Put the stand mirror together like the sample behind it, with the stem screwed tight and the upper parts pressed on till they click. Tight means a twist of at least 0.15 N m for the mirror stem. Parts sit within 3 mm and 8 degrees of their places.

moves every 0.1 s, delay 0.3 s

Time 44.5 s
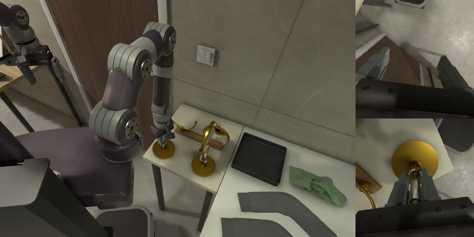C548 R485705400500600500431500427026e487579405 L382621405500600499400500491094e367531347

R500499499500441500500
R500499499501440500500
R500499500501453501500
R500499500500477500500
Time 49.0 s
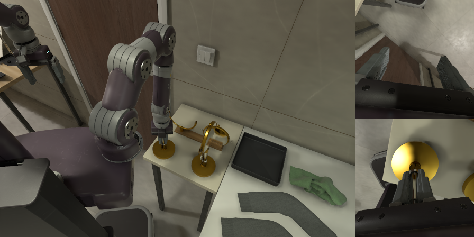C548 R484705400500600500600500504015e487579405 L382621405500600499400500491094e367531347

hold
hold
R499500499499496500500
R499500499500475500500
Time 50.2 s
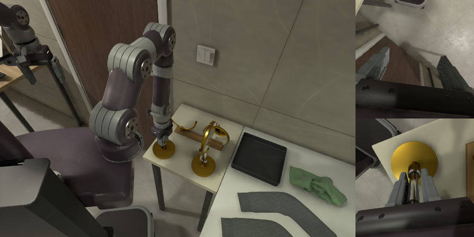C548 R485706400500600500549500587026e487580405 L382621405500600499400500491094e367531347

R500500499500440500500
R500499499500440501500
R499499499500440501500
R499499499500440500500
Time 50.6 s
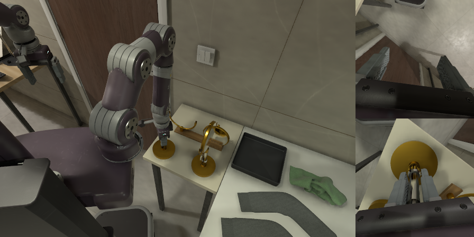C548 R485706400500600500463500593026e487580405 L382621405500600499400500491094e367531347

R499499499500440500500
R500499499500440500500
R500499499501440500500
R499499499501440500500
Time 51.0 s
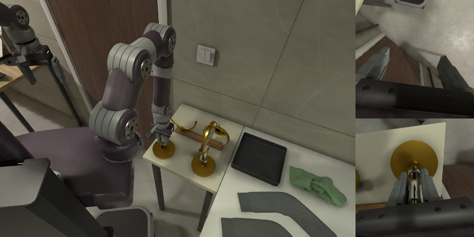C548 R485706400500600500405500530026e487580405 L382621405500600499400500491094e367531347

R499499499500440500500
R500499500500440500500
R500499500500440500500e502500503 Le500501500
R499499499500440500500e501500502 Le500497502
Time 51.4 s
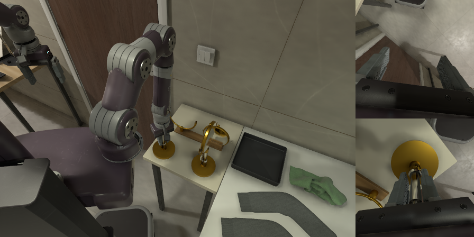C548 R484706400500600500417500444026e487580405 L382621405500600499400500491094e367531347

R499499498500440500500
R500499499501440500500
R499500499501444501500
R499499499500465500500
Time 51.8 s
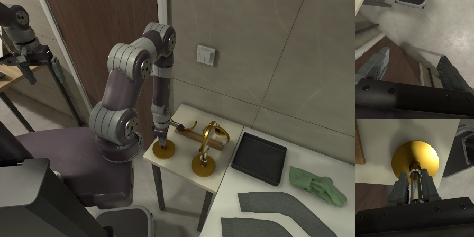C548 R484706400500600499491499400026e487580405 L382621405500600499400500491094e367531347

R500499499500487500500
hold
hold
hold
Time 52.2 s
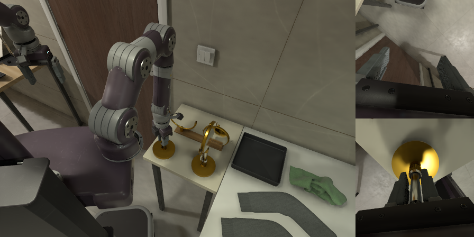C548 R484706400500600500561500420026e487580405 L382621405500600499400500491094e367531347

hold
R499499499500501500474
hold
hold
hold
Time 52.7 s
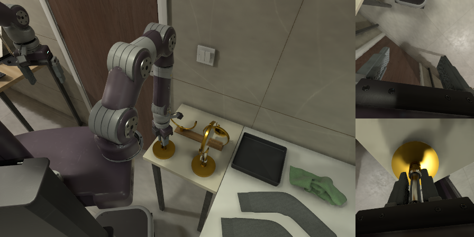C548 R485706400500600500562500422026e487580405 L382621405500600499400500491094e367531347

R499500500500513499500
R499502500500536499500
R500503499500552499500
R499505499499558499500
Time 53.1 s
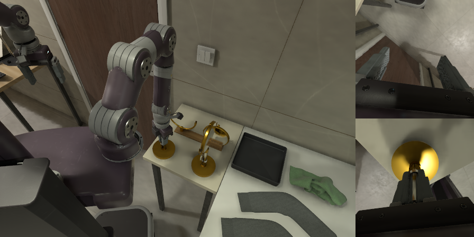C548 R485706400499600500561500421015e487580405 L382621405500600499400500491094e367531347

R499506500499560499500
R499506500499560499500
R499506500499559499500
R499506500499559499500
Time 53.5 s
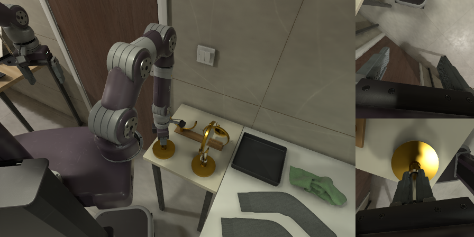C548 R485706400499600500500500400015e487580405 L382621405500600499400500491094e367530347

R499506500499560500500e501506506 Le500501500
R499505500499560500500
R499505500499559500500
R499505500499559500500
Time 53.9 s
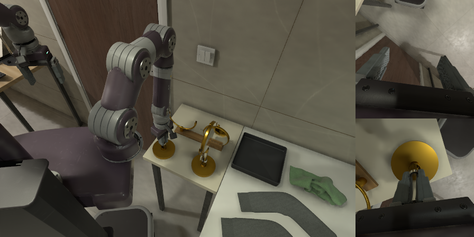C548 R485706399500600501423501436016e487580405 L382621405500600499400500491094e367531347

R499505500499560500500
R499505500499560500500
R500505500499559500500
R500505500499559500500
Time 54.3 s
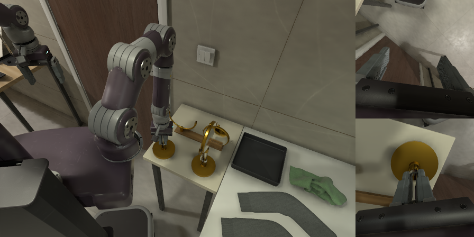C548 R484706399500600501402500518015e487580406 L382621405500600500400500491094e367531347

R500505500499560500500
R500505500499560500500
R500505500499559500500
R500505500499559500500
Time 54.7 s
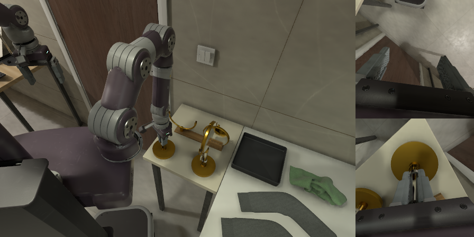C548 R484706400501600501450500587015e487580405 L382621405500600499400500491094e367531347

R500505500500560500500
R500505500499561500500
R501505500499561500500
R500505499499560500500e503506505 Le500501500
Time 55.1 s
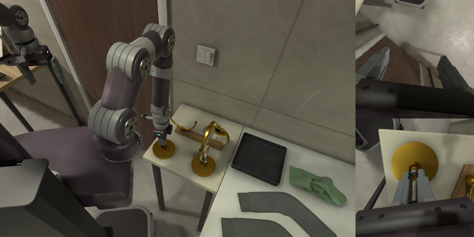C548 R484706400500600500534499594015e487580405 L382621405500600499400500491094e367531347

R501505499499547500500
R500505499499524500500
hold
hold
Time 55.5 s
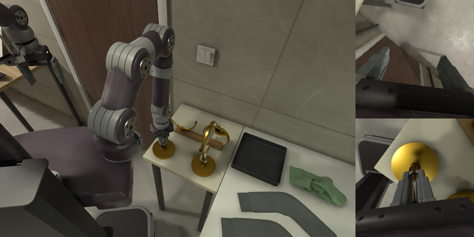C548 R484706400500600500594500534016e487580406 L382621405500600500400500491094e367531347

R500505499500501500500
hold
hold
R500505499500506500500
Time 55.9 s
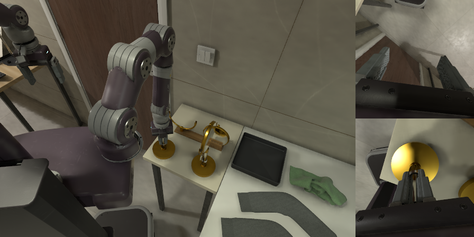C548 R484706400500600500599500514015e487580406 L382621405500600499400500491094e367531347

R500505499500511500500
hold
R500505499500504500500
hold
hold
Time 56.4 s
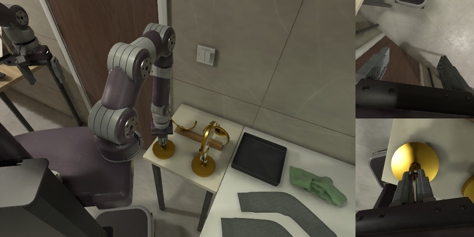C548 R484706400500600500600500505016e487580406 L382621405500600499400500491094e367531347

R500505499500500500535
hold
hold
hold
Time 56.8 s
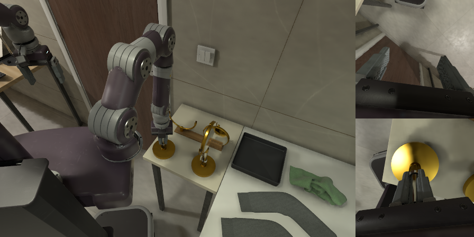C548 R484706400500600500600500504016e487580406 L382621405500600499400500491094e367531347

R500503500500499501500
R500495507500494501500
R501485517500488500500
R503480531500482500500
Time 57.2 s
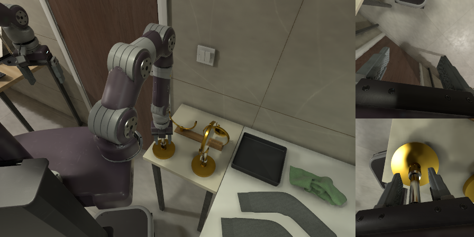C548 R484707400500600500600500504050e487581406 L382621405500600499400500491094e367531347

R505481542500479500500
R514482545500477500500e496489499
R524482541500475500500e505493494 Le500500500
R535482531500476500500e514495492
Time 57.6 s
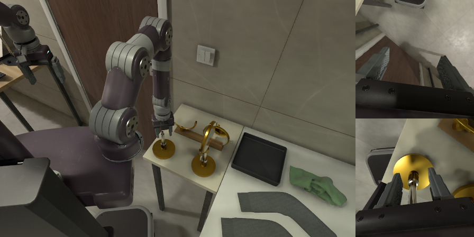C548 R485701410500600500597500524050e484575406 L382621405500600499400500491094e367531347

R542483521500478500500e521497493
R538487513500482500500e520499494
R529490509501487500500e515500495
R515494505501493500500e508501497
